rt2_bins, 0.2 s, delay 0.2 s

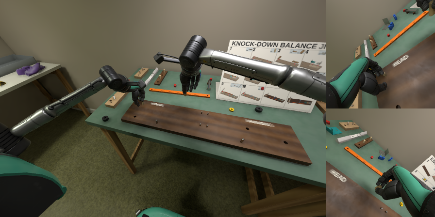R 584 80 127, 0 0 -100, 100 9 0, 5, tips 15 37 125, 21 56 126, 3 58 125, -12 51 122, -27 53 109. L 535 294 53, 3 -1 -100, -100 0 -3, 25, tips 15 -26 124, 21 -65 124, 4 -68 125, -12 -68 121, -27 -70 109. Base. Head 18 36. Camera 143 26 433, 68 25 -69, 31 -95 -4

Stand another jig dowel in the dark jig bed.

0 128 128 128 128 128 128 248 128 128 128 128 128 128 128 128 128 128 128 128 128 128 128 128 128 138 128 128 128 175 128 128 128 128 127 128 128 128 128 128 128 128 128 128 128 128 128 128 128 128
